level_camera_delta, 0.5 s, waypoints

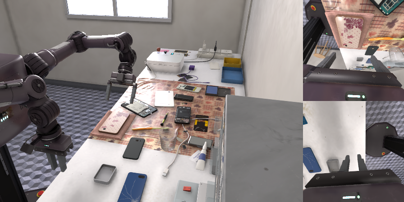R -311 573 596, 0 100 0, -96 0 26, 24. L -155 543 994, -18 78 -60, 96 0 -29, 110. Camera 670, -1 49 87, 100 1 0

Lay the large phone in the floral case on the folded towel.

R500500500 L505490503500500500500
